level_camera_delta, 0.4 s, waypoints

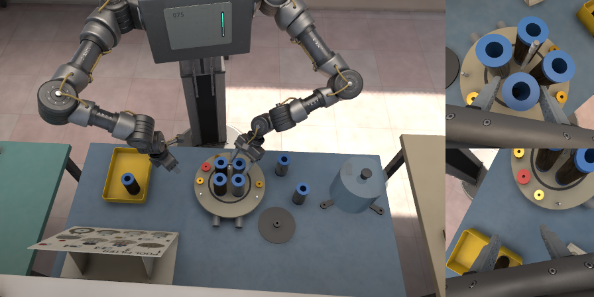R -216 1118 588, 16 98 14, 67 0 -74, 68. L 36 1183 610, -43 82 -38, -67 0 74, 64. Base. Camera 1319, -2 86 50, 100 2 0

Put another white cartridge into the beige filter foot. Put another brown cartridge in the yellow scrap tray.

R595500477500501500500 L502485501500500500500 B500500500
